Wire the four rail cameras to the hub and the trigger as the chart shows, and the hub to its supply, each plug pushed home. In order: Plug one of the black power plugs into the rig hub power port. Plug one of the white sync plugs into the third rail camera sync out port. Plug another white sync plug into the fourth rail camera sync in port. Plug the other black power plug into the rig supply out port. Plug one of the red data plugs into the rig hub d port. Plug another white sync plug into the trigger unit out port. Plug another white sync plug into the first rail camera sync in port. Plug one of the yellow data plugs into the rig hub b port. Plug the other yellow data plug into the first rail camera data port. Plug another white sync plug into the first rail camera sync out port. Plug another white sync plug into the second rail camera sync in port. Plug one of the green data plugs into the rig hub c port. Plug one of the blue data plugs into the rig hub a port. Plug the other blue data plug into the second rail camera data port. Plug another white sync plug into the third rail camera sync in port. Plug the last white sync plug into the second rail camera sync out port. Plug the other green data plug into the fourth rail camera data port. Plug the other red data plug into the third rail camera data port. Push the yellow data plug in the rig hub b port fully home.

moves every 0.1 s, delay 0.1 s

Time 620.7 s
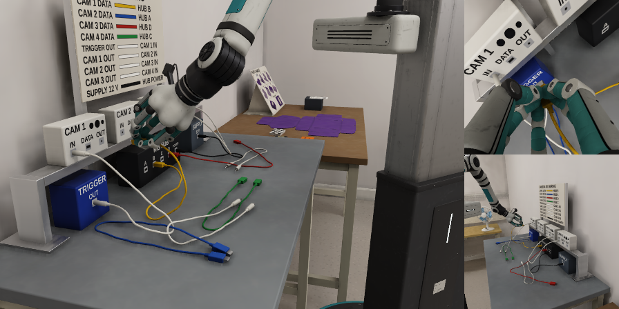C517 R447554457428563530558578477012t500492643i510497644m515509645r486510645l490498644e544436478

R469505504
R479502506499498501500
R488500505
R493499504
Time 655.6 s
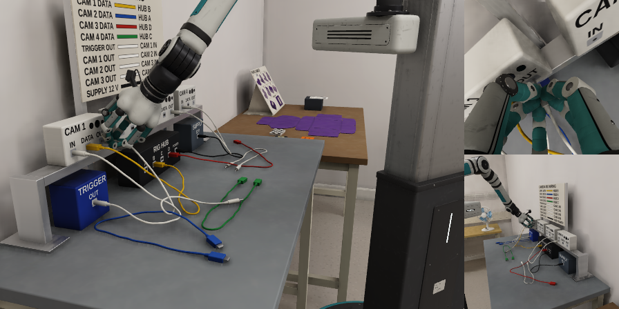C517 R430560471434573519570568479011t500488642i508497641m510509643r489509643l491497640e535440491

R497499502m492495495
R496499503500500502500i497501498l503501499
Rl502501499
R498499502500500502500t500493504i509497505m501506503r500506503l491497506
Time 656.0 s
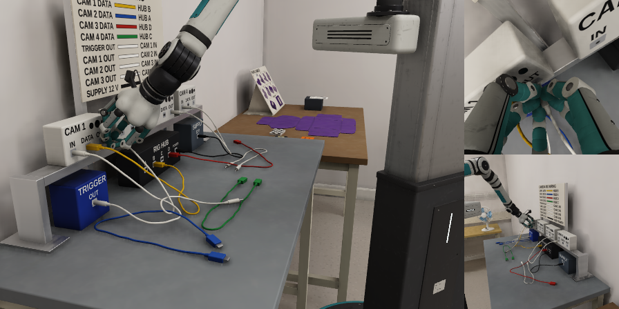C517 R429560471433571519568570480012t500488643i509497641m510510643r489510643l491497641e535441491

R498499502m501507504r500507504
Rt500492503i511497505m503510504r499510504l490497505
R503500501t500493501i509497502m504510502r497511502l492497502
R504499500t500495501i503499501m501502500r499502500l497499500
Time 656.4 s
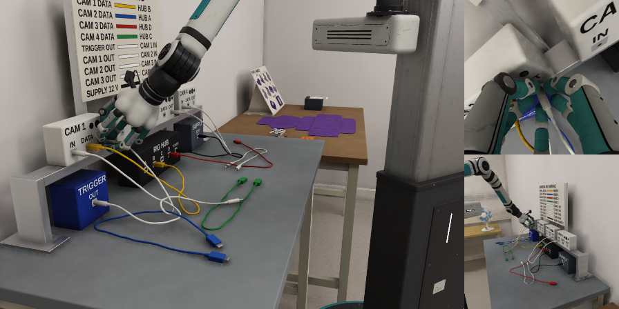C517 R429560471432570519567571480025t500482645i518494646m512518647r488518647l482494646e535441491

R506498499501500501500t500492501i504499500m502501499r498501499l496499500
R508498499t500493502i503499500r498499499l497499500
R509500497500501502500t500496501
R509500497500500502500t500500501
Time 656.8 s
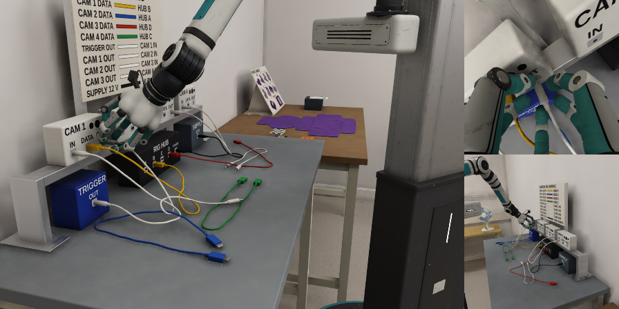C517 R431559471431569520567572480035t500473647i523493646m515520647r486520646l477492646e536440490

R508501498501500502500t500502499
R506501499
R504501500500500501500
R502500501
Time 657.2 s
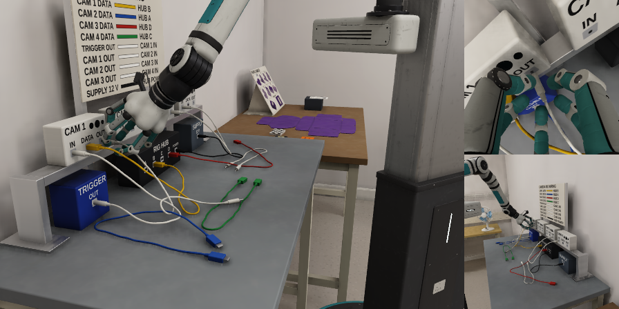C517 R433560469429567521565574481034t500475646i524492646m515520647r485520646l476492647e537440488

hold
R501499501
Ri499500500m499499500r501499500l502501500
R500497502t500504500i496501500m497496500r503496500l505502500
R499496503t500506500i494502500m496495500r504495500l506502500
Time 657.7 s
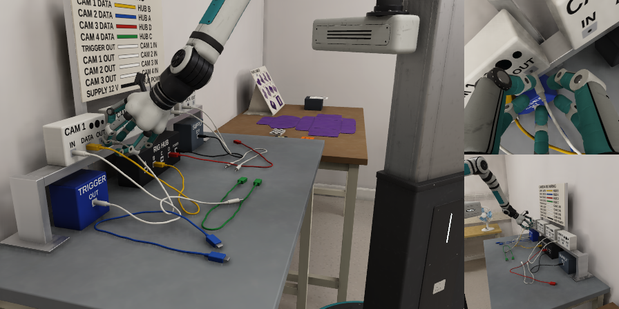C517 R434560469429567521564574481034t500475646i524492646m515520647r485520646l477492647e537440488

R499497503t500508500i492503500m495493500r505493500
R499498503t500509500i490503500r504496500l505502500
R499499503t500504501i495502500m497495500r503496500l505502500
R499499502t500504501i495502500m497495500r503496500l505502500
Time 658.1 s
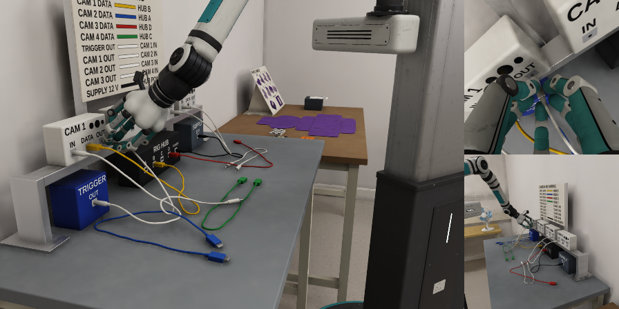C517 R433559470429567521564574481017t500485646i515495647m510513647r490514647l483495647e536439489

R499499502t500504500i496501500m497496500r503495500l505502500
R499498502t500503499i496501498m498497498r502497498l503501498
R497498502t500505496i491503494m494493494r506492494l508502495
R495497503t500508494i487504491m491488490r509488490l512504491
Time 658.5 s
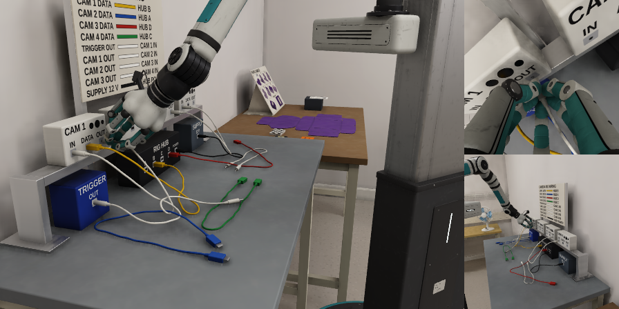C517 R432559471429567520564574481011t500487647i511497646m508511647r491512647l488496646e536440489

R495497504t500509493i486504490m490487489r510486489l513504491
R493496504t500509494i486504490m491486489r510486489
R492497505
R490497505t500508496m491486490
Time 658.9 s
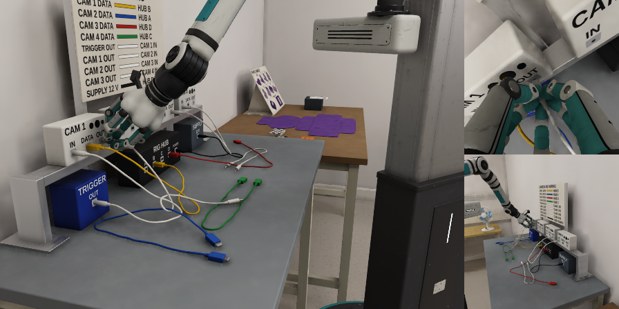C517 R431559471429568520565573481009t500490644i509498644m508511645r492512646l490498644e536440489

R489497505t500507496
R489497506t500508495l511502493
R490497505
R490497505m490485490l513502492
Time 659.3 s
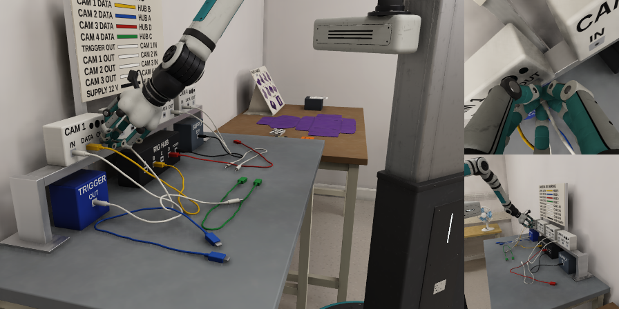C517 R430559471430568520565573481010t500491644i509499644m508511646r492513646l490499644e535441490

R491497505
R493497504
R499498503
R504499502t500504498i490501495m492488492r508488492l510500495
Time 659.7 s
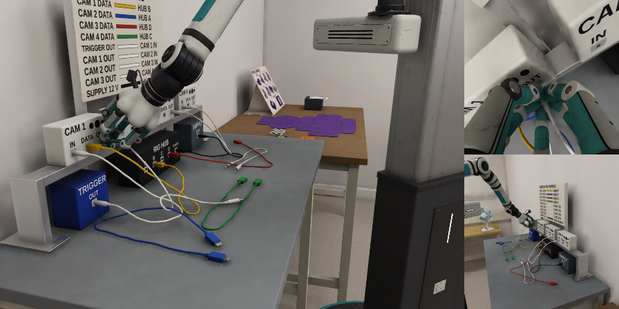C517 R429559471429568520565574481010t500492643i509500643m508512646r491513646l490500643e535442490

R505499501t500502499i496501498m497496497r503496497l503500498
R505499501t500501500i500501500m500501500r500501500l500501500
R506499501t500500499i500501499
R506499500t500501499i499501499
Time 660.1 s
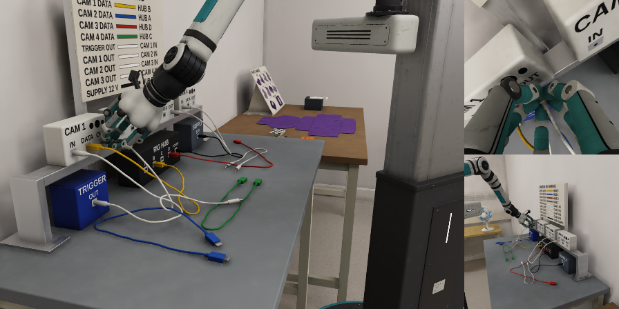C517 R430559471429567521564574481013t500490644i510499644m509513647r490514647l488499644e536440490

R505499500i499501499l501501499
R504500500t500499500i501500500m501501500r499501500l499500499
Rt500495500i506498500m503504500r497504500l495498499
Rt500488502i511495502m505507500r495507500l489495501
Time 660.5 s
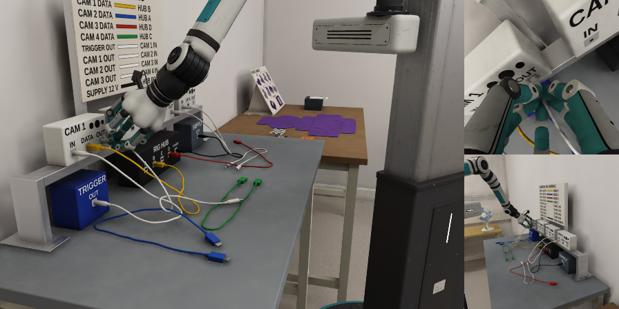C517 R432559471429567521564574481014t500489644i511499644m509514647r490514647l488499644e536440489

Rt500487502i512494502m505507500l489494503
Rt500490502i509495502r497504500
Rl496497502
R502497500t500498501i503498501m501501500l498498501
